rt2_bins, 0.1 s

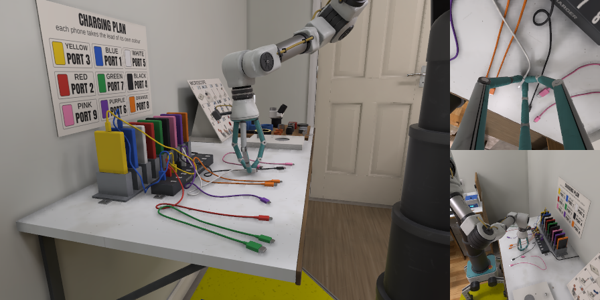R 398 -242 17, -10 0 -99, 7 -100 0, 0, tips 0 -12 198, 4 2 198, -3 2 199. Base. Camera 214 562 286, 30 -92 -25, -95 -30 -2

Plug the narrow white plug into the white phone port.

0 128 128 131 128 128 128 176 128 128 128 128 128 128 128 128 128 128 128 128
